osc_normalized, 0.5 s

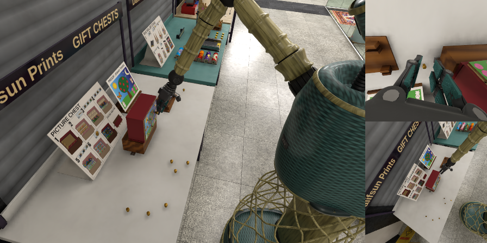R 722 -481 82, 42 10 -90, 42 86 29, 29. Base. Camera 621 647 987, -3 -75 -66, -100 0 5

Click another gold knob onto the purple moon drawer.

[0.292, -0.028, -0.114, -0.177, 0.443, 0.301, 0.48, 0.000, 0.000, 0.000]
